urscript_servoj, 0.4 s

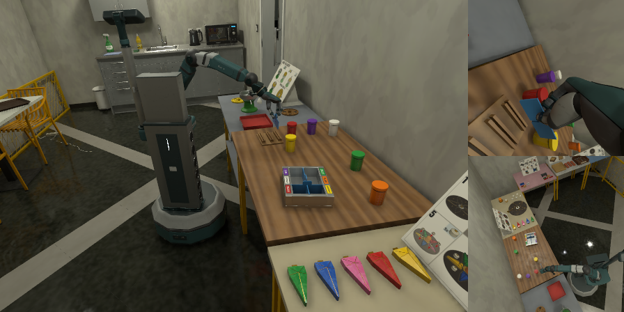R joints 106 27 86 22 -41, -131 -640 124, -44 -13 -89, 27 -96 0, 0, tips 15 38 124, 21 51 126, 5 52 125. Torso joints 472. Base. Camera -1548 -627 691, 86 14 -50, 13 -99 -6
servoj([1.8455, 0.4711, 1.5052, 0.3801, -0.7085])
rq_move(255)
set_thumb([0.015, 0.038, 0.124])
set_index([0.021, 0.051, 0.126])
set_middle([0.005, 0.052, 0.125])
set_torso([0.472])
set_base([0.000, 0.000, 0.0000])

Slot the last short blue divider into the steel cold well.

servoj([1.8450, 0.3314, 1.6499, 0.3768, -0.7079])
set_thumb([0.016, 0.047, 0.121])
set_index([0.021, 0.046, 0.123])
set_middle([0.005, 0.049, 0.124])
set_base([0.000, 0.000, 0.0003])
